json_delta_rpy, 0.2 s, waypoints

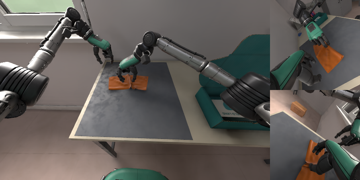R 563 67 63, 0 -1 -100, 7 100 -1, 38, tips 15 21 125, 24 73 125, 6 73 125, -10 40 66, -21 39 59. L 653 197 110, -1 0 -100, -1 100 0, 27, tips 15 -18 124, 15 -76 126, 7 -43 75, -10 -40 67, -22 -38 60. Base. Head 3 34. Camera 191 5 394, 67 5 -74, 6 -100 -1

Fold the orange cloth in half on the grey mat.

{"right": {"position": {"x": -1.2, "y": -6.7, "z": -4.9}, "rotation": {"roll": 0.0, "pitch": -0.5, "yaw": -0.6}, "grip": 0.59, "thumb": {"thumb_x": 0.1, "thumb_y": -10.1, "thumb_z": 0.0}, "index": {"index_x": 0.0, "index_y": 9.8, "index_z": 0.0}, "middle": {"middle_x": 0.0, "middle_y": 9.8, "middle_z": 0.0}, "ring": {"ring_x": 0.2, "ring_y": 0.7, "ring_z": -0.3}, "little": {"little_x": -0.6, "little_y": -0.3, "little_z": 0.2}}, "left": {"position": {"x": 0.0, "y": -0.1, "z": -0.1}, "thumb": {"thumb_x": -0.2, "thumb_y": 0.5, "thumb_z": 0.1}, "index": {"index_x": 0.2, "index_y": 0.1, "index_z": -0.1}, "middle": {"middle_x": 0.0, "middle_y": 0.0, "middle_z": 0.1}, "ring": {"ring_x": 0.0, "ring_y": -0.1, "ring_z": 0.3}, "little": {"little_x": 0.1, "little_y": 0.0, "little_z": 0.1}}, "head": {"pan": 0.1, "tilt": 0.0}}
